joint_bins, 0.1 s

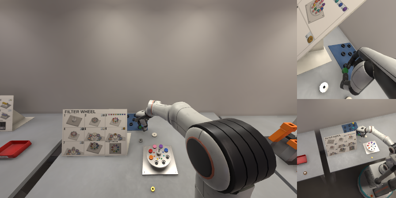R joints -13 8 109 14 33 -42, 625 195 58, 1 1 -100, 87 50 1, 8, tips 25 45 154, 25 86 156, 9 64 89, -14 61 79, -31 59 72. Torso joints 384. Base. Camera 33 155 629, 88 -2 -47, -3 -100 0

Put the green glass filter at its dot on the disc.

125 118 137 106 126 162 0 128 128 128 128 128 128 128 128 128 128 128 128 128 128 128 128 128 128 128
